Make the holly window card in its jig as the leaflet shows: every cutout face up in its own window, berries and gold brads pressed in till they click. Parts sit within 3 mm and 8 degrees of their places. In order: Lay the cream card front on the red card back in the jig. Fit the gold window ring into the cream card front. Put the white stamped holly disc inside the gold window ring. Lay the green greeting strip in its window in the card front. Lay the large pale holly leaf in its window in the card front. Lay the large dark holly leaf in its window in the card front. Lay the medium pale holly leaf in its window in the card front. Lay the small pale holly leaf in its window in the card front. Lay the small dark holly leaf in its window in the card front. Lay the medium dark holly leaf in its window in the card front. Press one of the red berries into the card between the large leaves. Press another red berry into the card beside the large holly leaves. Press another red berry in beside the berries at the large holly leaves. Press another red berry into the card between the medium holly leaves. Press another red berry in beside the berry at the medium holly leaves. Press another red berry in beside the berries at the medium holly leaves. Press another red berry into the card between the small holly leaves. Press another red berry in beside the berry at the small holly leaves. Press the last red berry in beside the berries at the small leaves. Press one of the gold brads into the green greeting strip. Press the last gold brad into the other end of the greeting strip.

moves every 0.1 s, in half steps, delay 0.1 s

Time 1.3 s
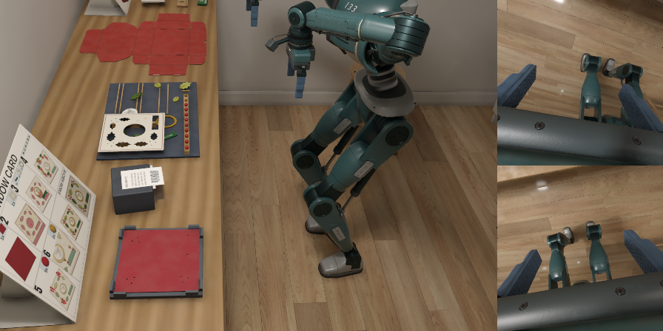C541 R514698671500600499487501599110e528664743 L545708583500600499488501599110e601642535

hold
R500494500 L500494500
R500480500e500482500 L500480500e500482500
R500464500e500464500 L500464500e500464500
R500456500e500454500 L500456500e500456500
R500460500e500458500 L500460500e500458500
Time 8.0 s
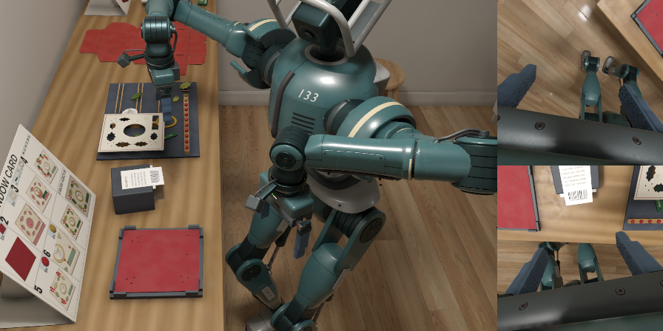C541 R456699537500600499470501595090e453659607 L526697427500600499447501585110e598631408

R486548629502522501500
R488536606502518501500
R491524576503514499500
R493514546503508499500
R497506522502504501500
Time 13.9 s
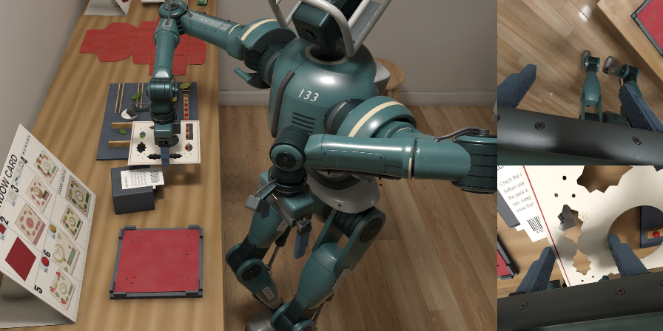C541 R456744539500600500491500600070e457673615 L526697427500600499447501585110e598631408

R544500390
R539500386
R533500385
R527500383498502499500
R521500378
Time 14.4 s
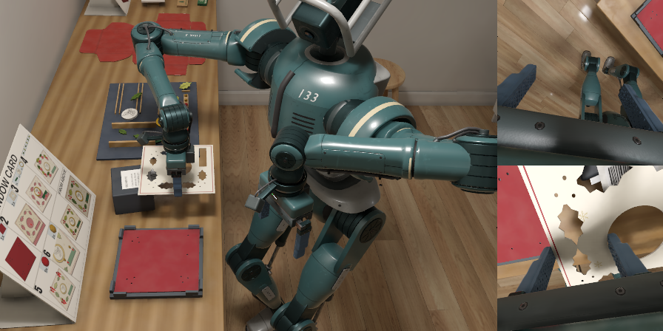C541 R467744508500600500492500600070e442675582 L526697427500600499447501585110e598631408

R515500377e504500371
R508498375e513498378
R502498373499502502500
R498500380
R492500388
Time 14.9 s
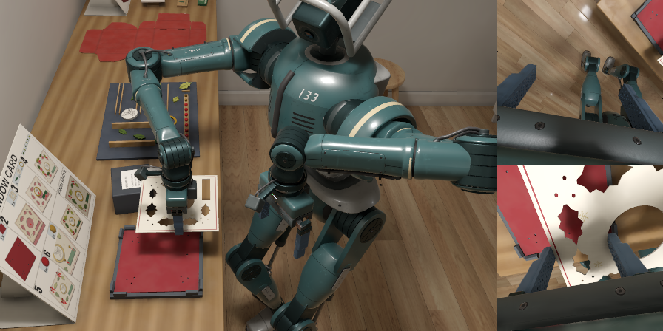C541 R471744475501600501493499600070e444676548 L526697427500600499447501585110e598631408

R491504411497500501500
R490508440
R492510465
R493506485
R497504498
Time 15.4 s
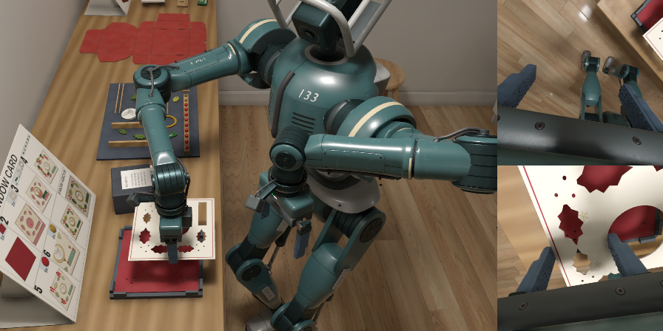C541 R470745457501600500494500600070e451678530 L526697427500600499447501585110e598631408

hold
hold
hold
hold
R493512495
R484530489
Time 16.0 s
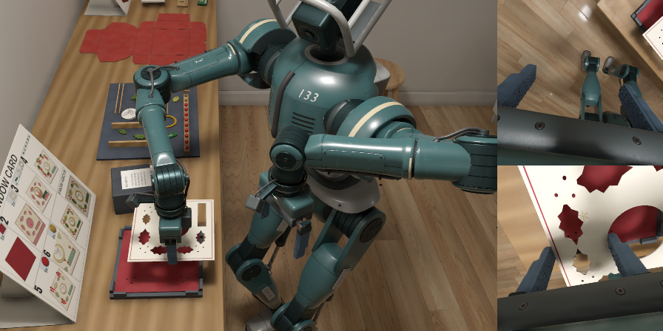C541 R469746457501600500494500600070e451678530 L526697427500600499447501585110e598631408

R468562480
R458582473
R464570478
R476546486
R488528492
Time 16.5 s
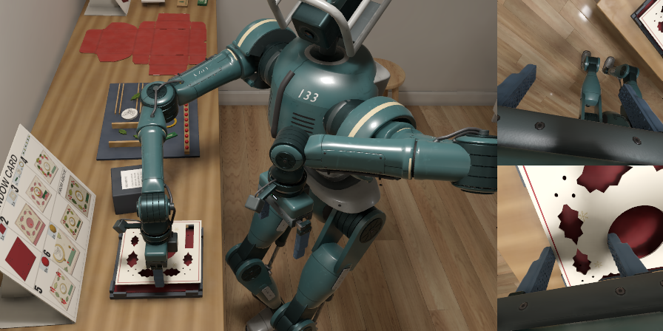C541 R461762452501600500494500600070e456687526 L526697427500600499447501585110e598631408

R497522498
R500518500
R500514500
R500512500
R500508500
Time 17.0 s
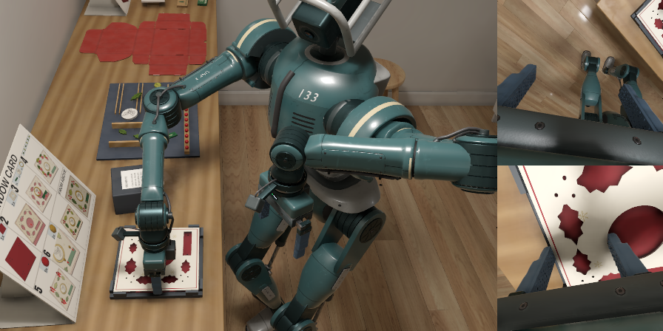C541 R460767452501600500494500600070e457690524 L526697427500600499447501585110e598631408

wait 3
R502502497
hold
R504504498
hold
hold
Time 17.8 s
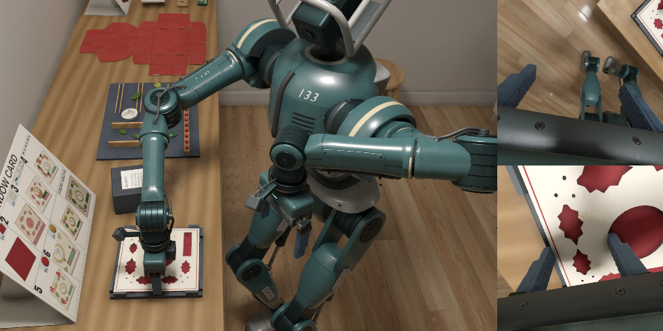C541 R460768452500600500494500600070e458690524 L526697427500600499447501585110e598631408

hold
R500500500500500500500
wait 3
R500500500500500500514
R500500500500500500512
hold
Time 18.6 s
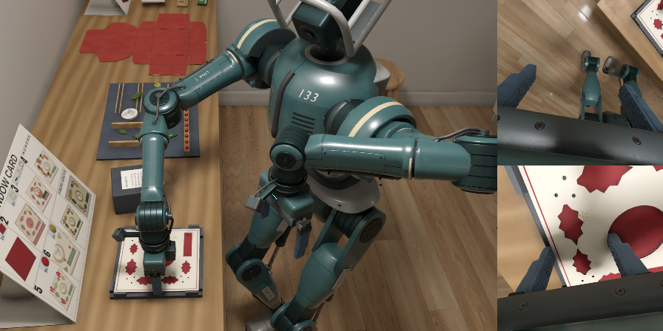C541 R460768452501600500494500600075e457691525 L526697427500600499447501585110e598631408

hold
hold
R501494498
R503484499499500502500
R501460513499502502500
R497434529500506500500
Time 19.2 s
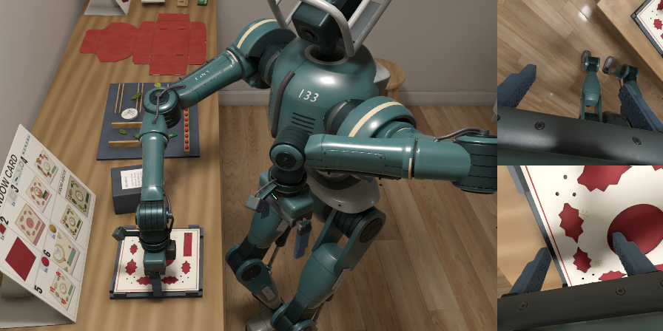C541 R461766452501600499494501600082e457690525 L526697427500600499447501585110e598631408

R491422559500514500500
R488426589501522498500
R483450620503528499500
R481476640503532499500
R481494647501534498500
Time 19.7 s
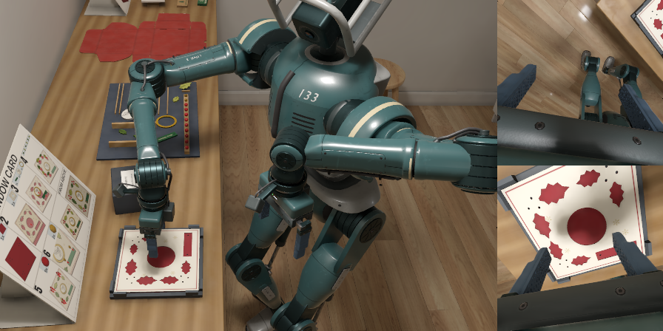C541 R458749470500600499509501600082e445679544 L526697427500600499447501585110e598631408

R481500652501536498500
R483502651501536498500
R483502651501536498500
R483502651503536499500
R485502652503536499500
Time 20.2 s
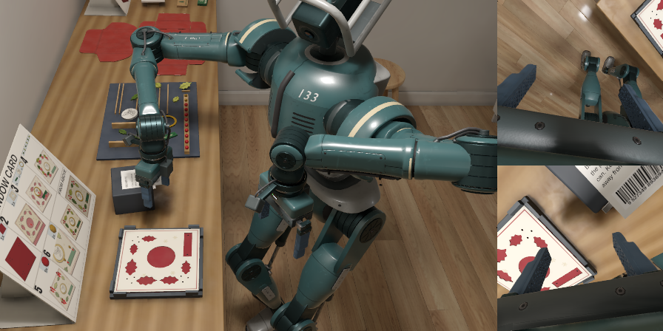C541 R452748510500600499540501592082e443677584 L526697427500600499447501585110e598631408

R486504651501536498500
R486504651501536498500
R488502652501536498500
R489502650501534498500
R489502650502534501500
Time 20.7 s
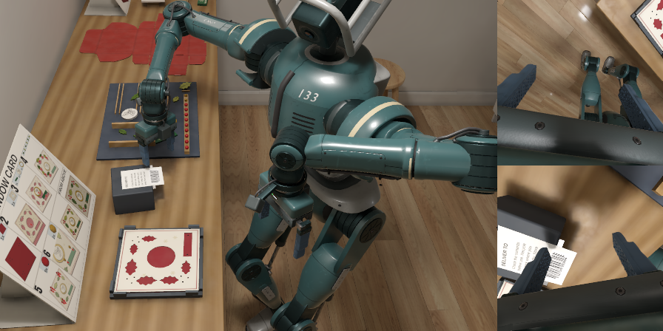C541 R448748550500600499568501574082e463675622 L526697427500600499447501585110e598631408

R490502649502536501500e623486579
R490502649500536500500e619492563
R490506649500536500500e614494547
R491518644500534500500e593494530
R494534636501530498500e568494518
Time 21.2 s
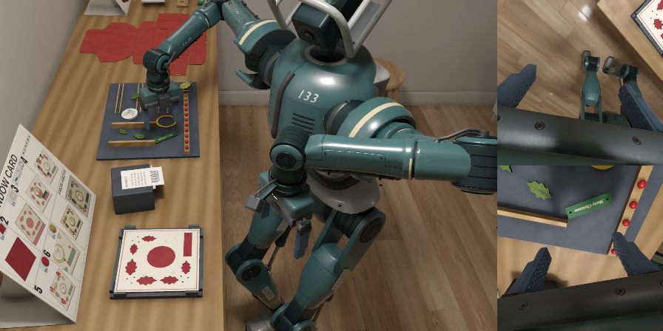C541 R445749594499600500589501545082e500671644 L526697427500600499447501585110e598631408

R495542613503526499500e542496509
R496546587502520501500
R497540554502512501500
R498530528502506501500
R499518509
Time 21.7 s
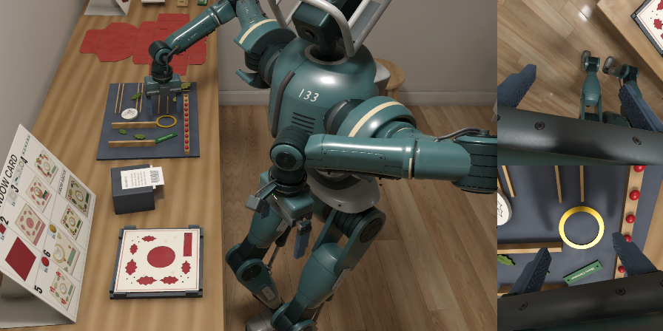C541 R444760618499600500596500528082e506671645 L526697427500600499447501585110e598631408

R499510502500502500500
hold
hold
hold
R504506498500498500500
R504512498
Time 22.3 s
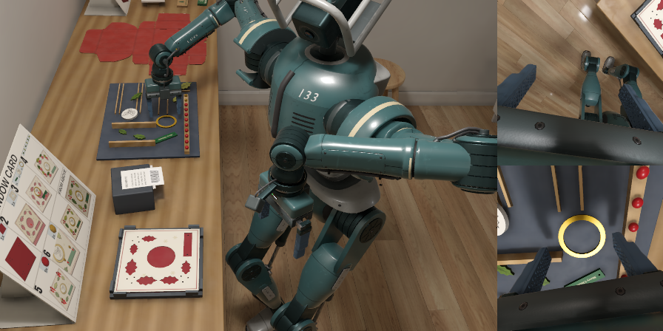C541 R444761619499600500596501527082e505671645 L526697427500600499447501585110e598631408

R503520499
R502524501
R502524501
R500520500
R500514500
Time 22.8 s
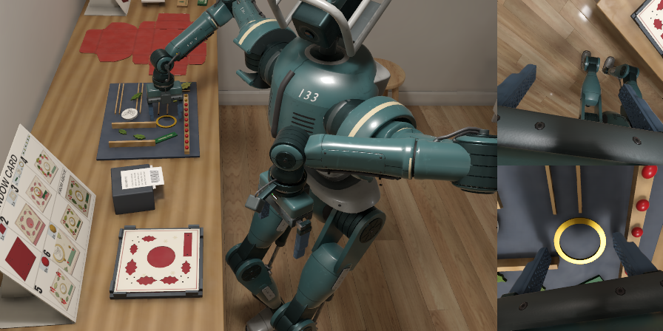C541 R444767618499600500596500528082e503671644 L526697427500600499447501585110e598631408

R500510500
hold
hold
hold
R500500500500500500460
R500500500500500500460
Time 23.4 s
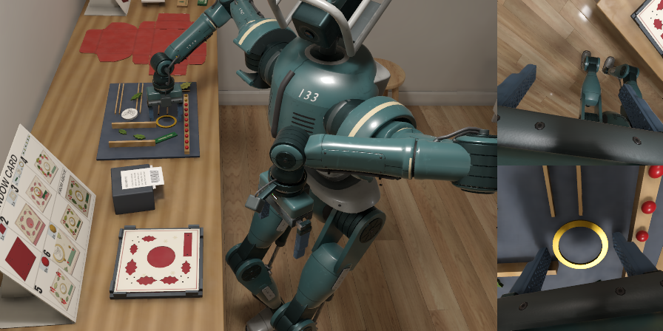C541 R444769618499600500596501528082e501671644 L526697427500600499447501585110e598631408

R500500500500500500460
R500500500500500500460
R500500500500500500490
R500500500500500500490
R500496500500500500490
R500488500e512504504
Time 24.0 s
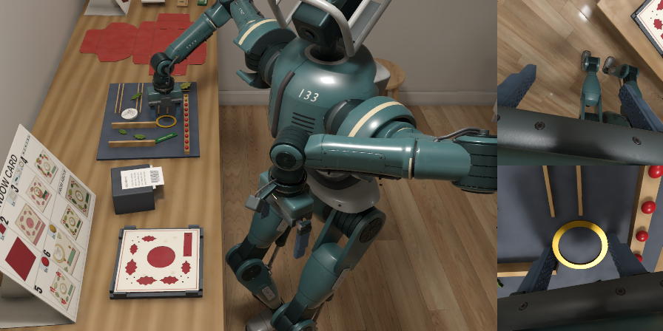C541 R444769618499600500596501528069e501671644 L526697427500600499447501585110e598631408

R502466494500498500500e520502502
R501438484e531500504
R501422460500494500500
R502422431500490500500
R505440401501486498500
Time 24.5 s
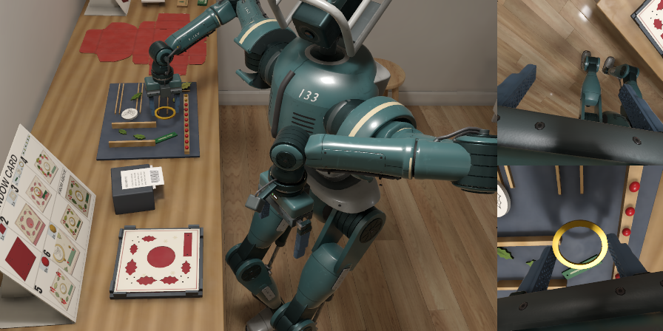C541 R444755612499600500595501531069e506671645 L526697427500600499447501585110e598631408

R507466374501482498500
R507486356499478497500
R508496350498478499500
R510500351500478500500
R512498348500478500500
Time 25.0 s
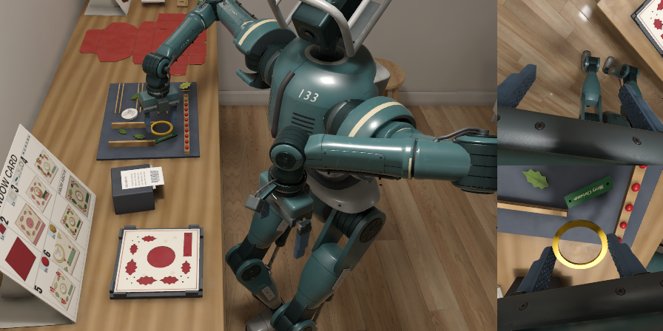C541 R446748577500600501588500547069e488672640 L526697427500600499447501585110e598631408

R512498348498478499500
R512500348498478499500e379510390
R512500353500480500500e390504374
R512498353499480502500e407502363
R517500352499478502500
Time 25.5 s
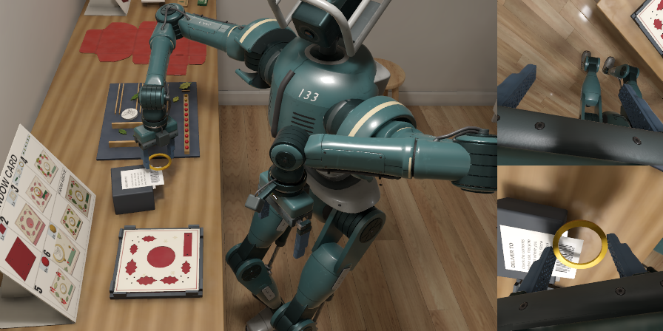C541 R450748537500600501577499563069e455675613 L526697427500600499447501585110e598631408

R517498349498478499500
R519500348498478499500
R519500348497478501500
R519506353499478502500
R518516357497478501500e508510358
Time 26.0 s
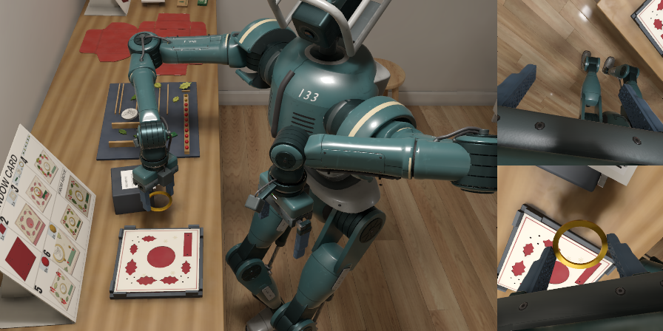C541 R455748496500600500563499577069e442678573 L526697427500600499447501585110e598631408

R517532376498482499500e519516377
R513546404497486501500e524528405
R509552438497490501500
R503552468
R498546489
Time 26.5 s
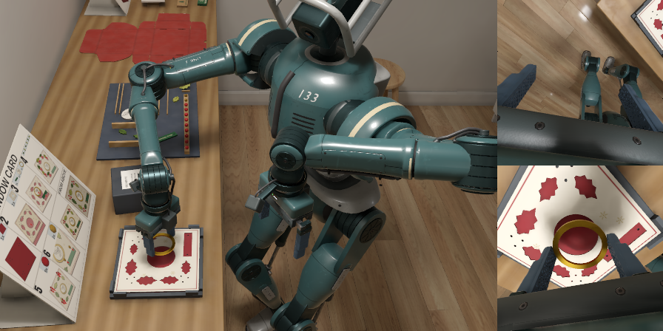C541 R460758470501600500553500585069e446684543 L526697427500600499447501585110e598631408

R498536496
R497524501
R500512500
R500504500
hold
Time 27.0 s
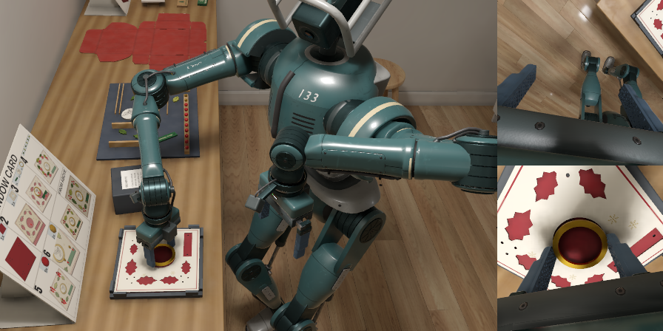C541 R460765470501600499552500585069e448688541 L526697427500600499447501585110e598631408

hold
R499502502
R497504501500498500500
R498506499
R500506500
R500506500
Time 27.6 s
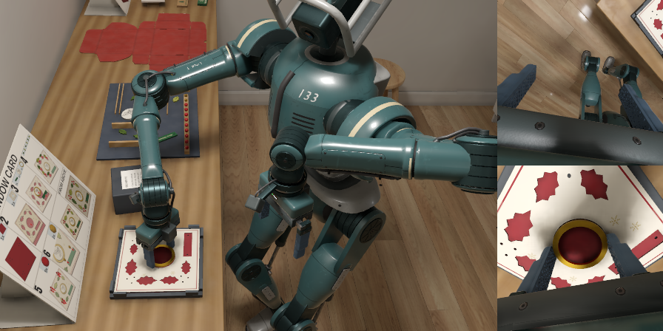C541 R459766470501600499552500586069e448689541 L526697427500600499447501585110e598631408

R500506500
hold
hold
R500500500500500500514
R500500500500500500506
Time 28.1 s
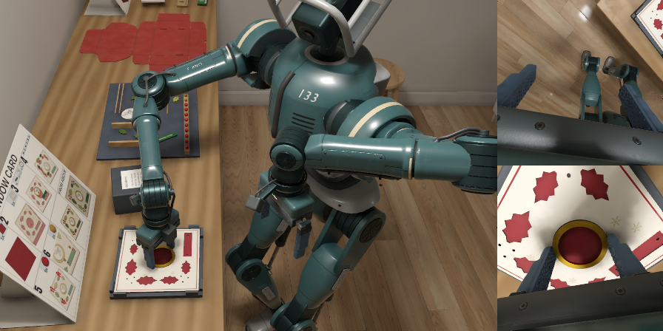C541 R459767470501600499552500586070e448689541 L526697427500600499447501585110e598631408

hold
R500492500
R499480504
R495454514500502500500
R491432530501506498500
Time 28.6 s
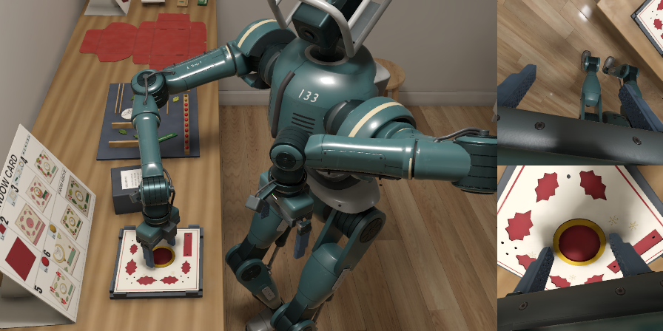C541 R459764470501600499552500586075e448688542 L526697427500600499447501585110e598631408

R484426559503508499500
R474434587503512499500
R466456613504516498500
R461480631505518496500
R460496640505518496500
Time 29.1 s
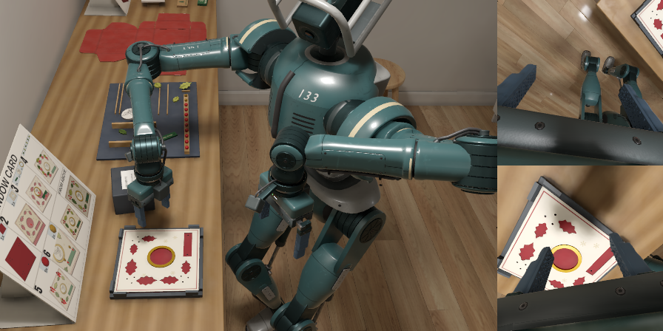C541 R451748495502600502562498579075e441678568 L526697427500600499447501585110e598631408

R457500643504520498500
R457500643504520498500
R459500641505520496500e538488625
R460502640505518496500e548486621
R459502641504518498500e556490609
